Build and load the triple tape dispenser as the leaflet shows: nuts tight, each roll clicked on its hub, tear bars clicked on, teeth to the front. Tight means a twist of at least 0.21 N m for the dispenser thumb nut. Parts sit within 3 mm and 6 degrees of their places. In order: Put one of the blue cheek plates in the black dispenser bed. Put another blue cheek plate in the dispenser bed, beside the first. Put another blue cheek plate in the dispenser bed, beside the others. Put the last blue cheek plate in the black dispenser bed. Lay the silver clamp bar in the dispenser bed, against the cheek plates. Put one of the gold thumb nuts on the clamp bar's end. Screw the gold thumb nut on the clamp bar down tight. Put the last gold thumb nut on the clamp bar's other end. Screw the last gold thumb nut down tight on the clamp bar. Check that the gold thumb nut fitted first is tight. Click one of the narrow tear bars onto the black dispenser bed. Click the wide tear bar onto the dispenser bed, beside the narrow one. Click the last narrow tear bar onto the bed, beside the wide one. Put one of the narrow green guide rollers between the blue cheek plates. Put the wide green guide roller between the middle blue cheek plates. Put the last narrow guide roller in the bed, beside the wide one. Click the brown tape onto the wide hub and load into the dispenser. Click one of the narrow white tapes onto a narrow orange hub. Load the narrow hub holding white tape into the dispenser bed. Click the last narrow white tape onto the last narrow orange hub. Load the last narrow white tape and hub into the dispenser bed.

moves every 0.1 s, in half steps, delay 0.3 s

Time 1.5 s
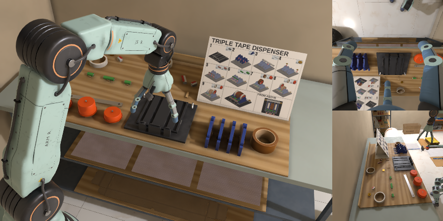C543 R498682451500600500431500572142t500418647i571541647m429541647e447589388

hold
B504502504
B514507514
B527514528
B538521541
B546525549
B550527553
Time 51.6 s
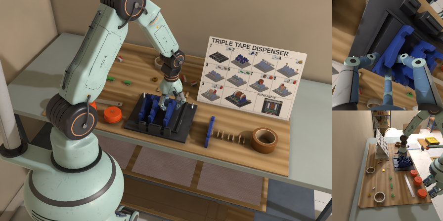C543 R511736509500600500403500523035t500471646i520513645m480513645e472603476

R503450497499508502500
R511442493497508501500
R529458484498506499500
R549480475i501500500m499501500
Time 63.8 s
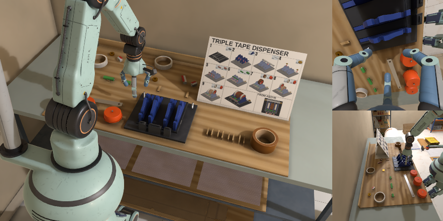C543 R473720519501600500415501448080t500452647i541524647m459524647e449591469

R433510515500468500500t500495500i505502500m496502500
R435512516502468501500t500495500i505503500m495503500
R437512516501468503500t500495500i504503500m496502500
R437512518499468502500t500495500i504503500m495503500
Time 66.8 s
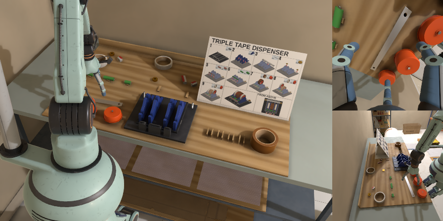C543 R426730532500600500479500402136t500424647i566538647m434538647e433597482

R500528500t500506500i489494500m511494500
R500526500t500506500i489494500m511494500
R500526500t500507500i490494500m511494500
R501526503t500508500i490494498m511494498
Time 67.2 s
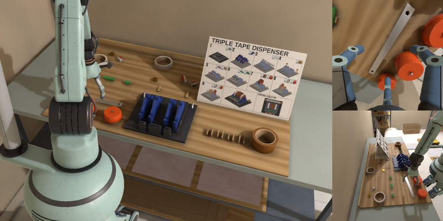C543 R426736531500600500479500402111t500435646i554531646m446531646e433600486

R499528502t500509501i490494495m511494495
R498528499t500509500i490494491m510494490
R500526500t500509500i490494488m510494488
R503526499t500511495i496497494m504498494
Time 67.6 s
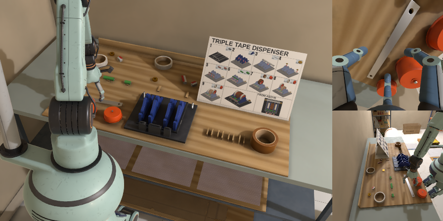C543 R426742532500600500479500402086t500443646i542524646m459524646e433603491

R500520500t500512492i496498495m503498496
R498512499t500512489
Rt500510493i496498497m504498497
R500502500t500510499i489494494m511494494
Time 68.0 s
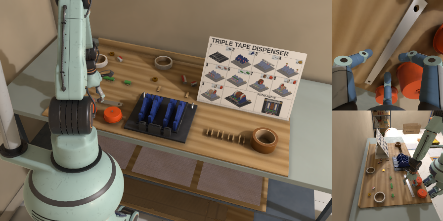C543 R426748532500600500479500402059t500455646i529517635m471517635e432607495

Rt500499501i501500500m500500499
Rt500499497i502501501m498501501
Rt500497497i506503503m494503503
Ri503502501
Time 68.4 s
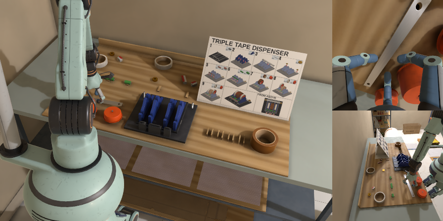C543 R426750531500600500479500402044t500469636i525515632m475515632e432608496

Rt500500498
hold
Rt500500499
hold
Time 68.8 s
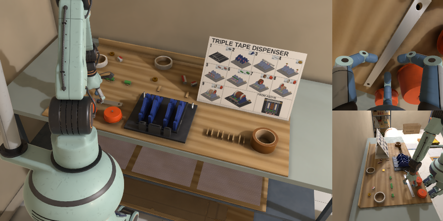C543 R426750532500600500479500402048t500468633i528516633m473516633e432608496

hold
R500506500
R500514500
R499516502
R499514502
R500510500
hold
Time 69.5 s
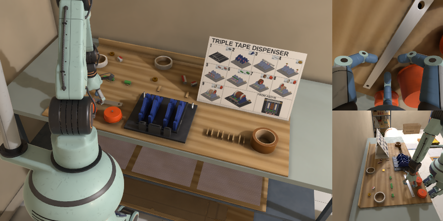C543 R426752532500600500479500402049t500468633i528516633m472516633e432609497

R500502500
hold
R500502500
R500502500
R500502500
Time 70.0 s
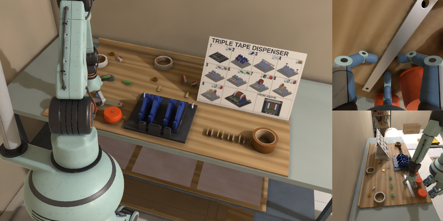C543 R426754532500600500479500402049t500468633i528516633m472516633e432611499

R500502500
hold
hold
hold
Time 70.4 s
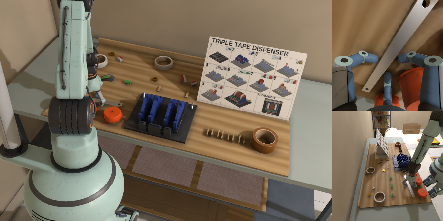C543 R426754532500600500479500402049t500468633i528516633m472516633e432611499

Rt500505499i496497499m504498499
hold
Rt500504500i496498500
Ri496498500m504497500
Rt500506500i496498500m504498500
Rt500506500i496498500m504498500
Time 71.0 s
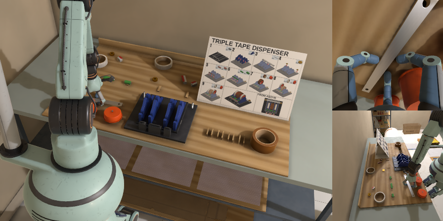C543 R426754532500600500479500402041t500472632i525514632m475514633e432611499

Ri496498500m504498500
Rt500498500i496498500m504497500
Ri496497500m504497500
R500502500i500499500m504497500
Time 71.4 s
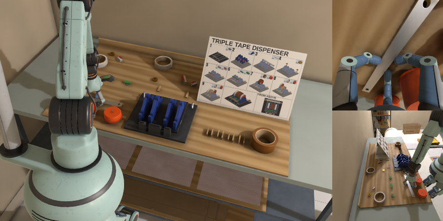C543 R426754532500600500479500402033t500476633i521512633m479512633e432611499

Rm505497500
R499502502t500504499i497497498m503497498
Rt500507497i492495495m506495495
Rt500510495i488493493m509493492
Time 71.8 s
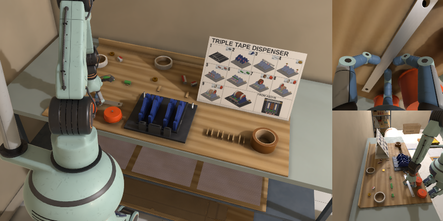C543 R426754532500600500479500402030t500474633i518511633m483511633e432611499

R500502500i491493494
Rt500510496m507492495
Ri496492497
Ri497492497m503491497
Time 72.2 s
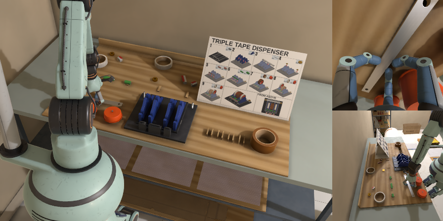C543 R426754532500600500479500402023t500475632i513511631m487511631e432611499

hold
hold
Rt500510495i498491497m501491497
hold
hold
R500502500
Rt500510494i499491497m500490497
hold
hold
Rt500511494i500491497m499490497
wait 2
Rt500506497i500497499m500497499
Rt500499500i499500500m501500500
Rt500498500i502501500m498501500
Rt500495500i504502500m496502500
Rt500491501i513506501m486506501
Rt500491502i513505502m486505502
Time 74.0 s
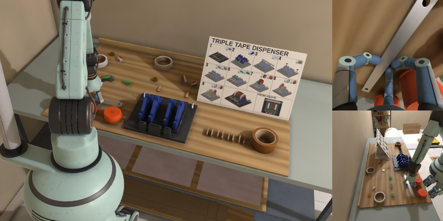C543 R426754532500600500479500402021t500475632i511511631m490510631e432611499

Rt500498500i511503502m488504502
Ri506501501m494501501
Rm497500500
Rt500502499
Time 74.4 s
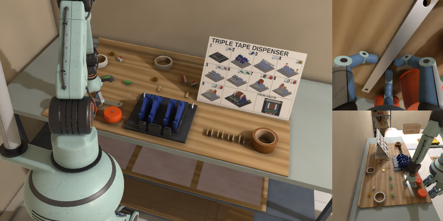C543 R426754532500600500479500402040t500467633i520515632m480515632e432611499

Rt500501500i501500500m499500500
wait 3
R500502500
hold
R500502500
R500502500
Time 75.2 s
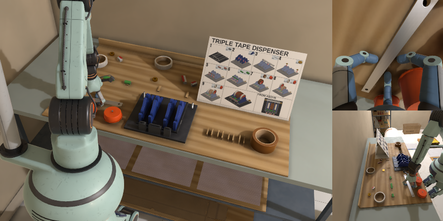C543 R426754532500600500479500402046t500469633i527516633m474516632e432611499

R500504500
hold
R500504500
hold
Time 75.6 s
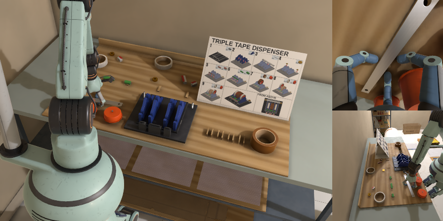C543 R426755532500600500479500402046t500469633i527516633m474516632e432611500

R500502500
Rm499500501
hold
hold
Ri501500501
hold
R500504500
hold
Rm498500501
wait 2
Rt500504500i496498501m503497501
R500502500m504497500
hold
Rt500505500i495497500m505498500
Rt500501500m504498500
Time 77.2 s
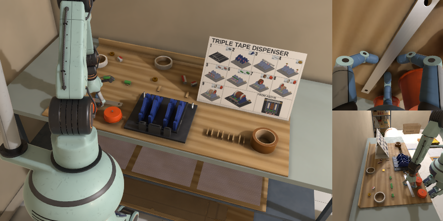C543 R426755532500600500479500402044t500471633i526515633m474515633e432612500

Rt500499500i495497500m504498500
Rt500498500i496497500m504497500
Ri496497500m499500500
Ri496497500m499500500
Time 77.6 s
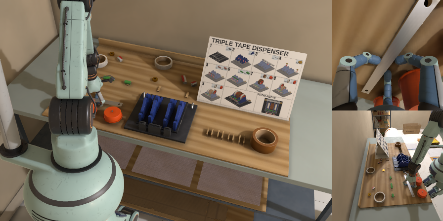C543 R426755532500600500479500402035t500474633i522513633m479512633e432612500

Ri495497500
hold
Ri495497500
Rt500502500i499499500
Rt500506498i495497497m505497497
R499502502t500509496i491494493m510495494
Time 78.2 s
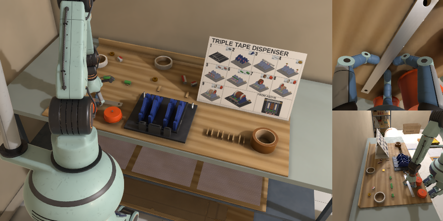C543 R426755531500600500479500402032t500472633i517510633m479512633e432612500

Rt500511495i487492491m513493492
Ri490492492m509494494
Rt500512495i492491494m506493497
Ri496491496m502493499
Rt500511495
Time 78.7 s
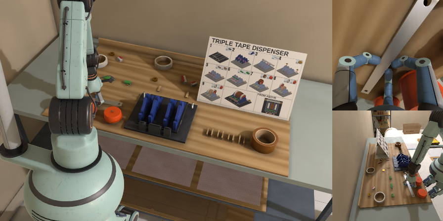C543 R426755532500600500479500402022t500475632i511510630m487510629e432612500

Ri497490496
hold
R500496500
R500490500t500512494i498489496m501492498
R500486500t500511494i494492493m505494495
R500482500
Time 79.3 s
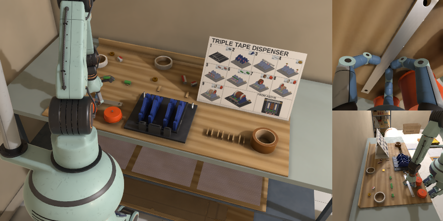C543 R426755532500600500479500402021t500475633i509510630m489510630e432612500

R500480500
R500480500
R500484500i496491496m503493497
hold
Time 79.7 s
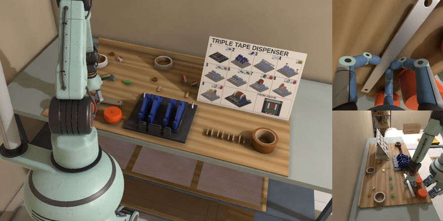C543 R426752532500600500479500402020t500475633i508510630m490511629e432610498

hold
hold
hold
hold
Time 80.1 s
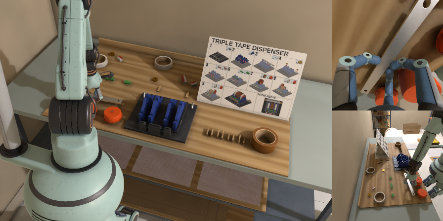C543 R426749532500600500479500402019t500475633i507510630m490510629e432607496

R505488510i498491495m501493496
R507476522499502502500t500510495i499491496m501493497
R512472527499506502500m500493497
R515476531500510500500i500492497
R519482536500520500500m500494498
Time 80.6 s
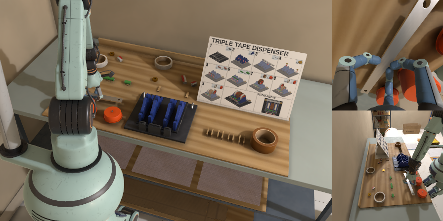C543 R426747533500600500479500402019t500475633i507510630m490510629e432607495

R521488543500530500500
R522494541500532500500t500509495
R520496539500532500500i501491497m499493498
R519496536500534500500
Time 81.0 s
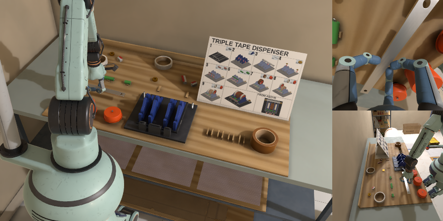C543 R430743540499600500468500405019t500475633i507510630m490510629e435606494

R518498534500534500500
R516498529501534498500
R512498521501532498500
R510498514500532500500
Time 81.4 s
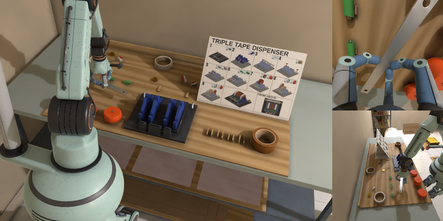C543 R434742549499600500445499417019t500474633i508510630m490510629e437609497

R510498514500532500500
R510500514500534500500
R508500513500534500500
R507498511500534500500
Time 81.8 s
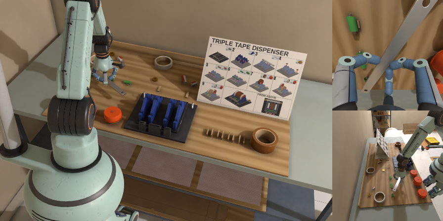C543 R437742553499600500426499433019t500474633i508510630m490510629e438611499

R507498509500532500500
R509498510500532500500
R509498511500532500500i502492498m498494499
R507500509500532500500
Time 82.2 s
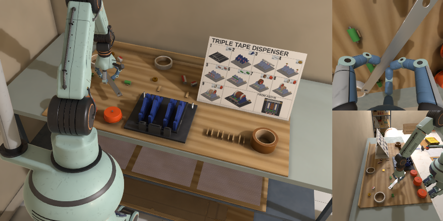C543 R438742556499600500411499454019t500474633i508510630m490510629e439612500

R507500504500534500500
R507500504501534498500i498494496m501495497
R505500504501532498500
R506500502500532500500
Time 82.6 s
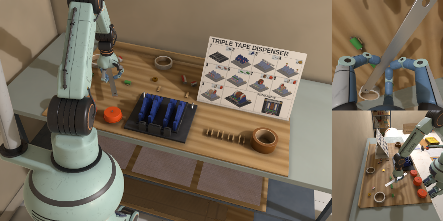C543 R440742558499600500403499478020t500474633i508510630m489510630e440613501

R506498502500532500500
R506498502500534500500
R506500502500534500500
R506500502500532500500
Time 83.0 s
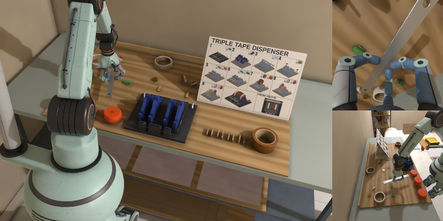C543 R441742559500600500400500503020t500474633i509510630m489510629e440614501

R506498502500532500500
R506498502500532500500
R506498502500532500500
R506498502500534500500
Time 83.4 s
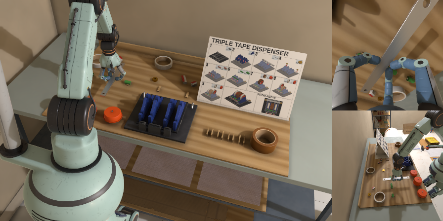C543 R442742559500600500404500528020t500474633i509510630m489510629e441614502

R506498502500534500500
R504498499500532500500
R504498499500532500500
R506498500500532500500
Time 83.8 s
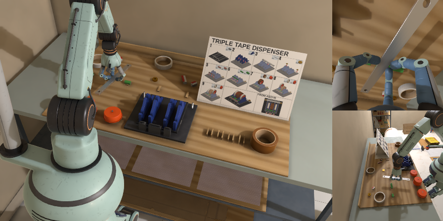C543 R444741560500600500414499552020t500474633i509510630m489510629e442614502

R506498500498534499500
R509498499498534499500
R511498499500532500500
R511498499500532500500
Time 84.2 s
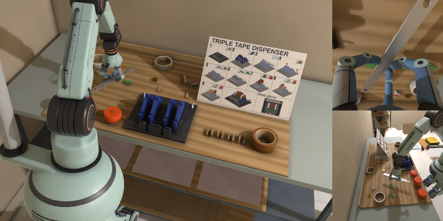C543 R445741560500600500430500571020t500474633i509510630m489510629e442614501

R511498498500534500500
R513498498500534500500
R513498498500532500500
R514498496500532500500
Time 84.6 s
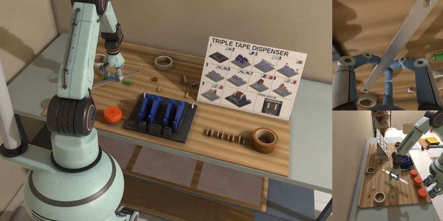C543 R447741560500600500450500587020t500474633i508510630m489510629e443614501

R516498497500534500500
R518498496500534500500
R519498494500532500500
R523498493500532500500
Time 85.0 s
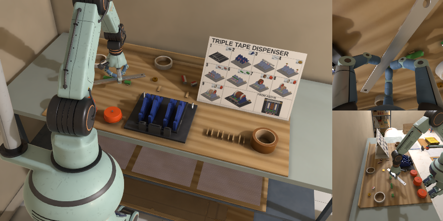C543 R450741559500600500474500596020t500474633i508510630m489510629e444614501

R529498491500534500500
R534496486500534500500
R539496486498532499500
R543496487498532499500
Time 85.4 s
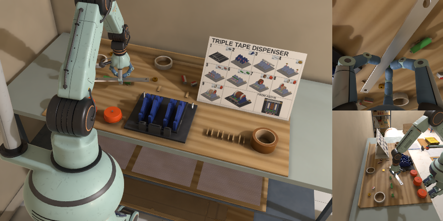C543 R455740558499600500499500600020t500474633i508510630m489510629e447613500

R547496487500530500500
R549498485500518500500
R551500486
R555500483
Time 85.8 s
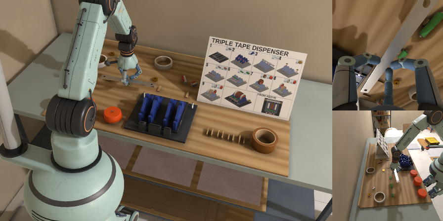C543 R464740555499600500524501597020t500474633i508510630m489510629e451613499

R560500480
R563498482
R563498482
R562498481
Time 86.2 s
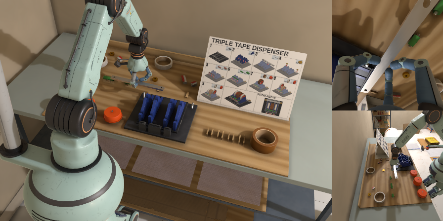C543 R476740552499600500529501596020t500474633i508510630m489510629e456612497

R560498478
R562500479
R564500480
R563502477
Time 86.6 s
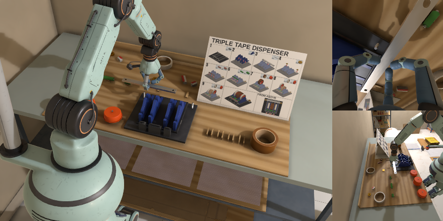C543 R489739548499600500529501596020t500474633i508510630m489510629e463613495

R558502472
R546504465
R533506459
R522506461
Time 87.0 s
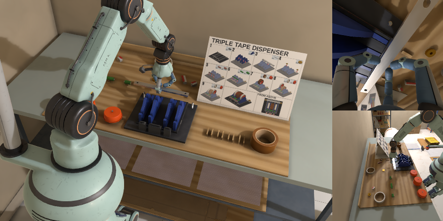C543 R503740542499600500528501596020t500474633i508510630m489510629e469614492

R512504472i498493497
R505502485
hold
hold
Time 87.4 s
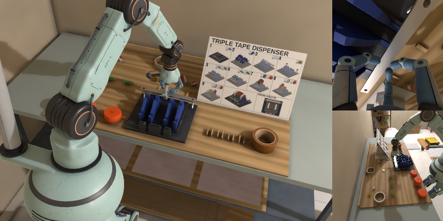C543 R510741534499600500529500596020t500474633i508510630m489510629e474614489

hold
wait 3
R499502502504500499500
R499504502511500498500
R500504500511500498500
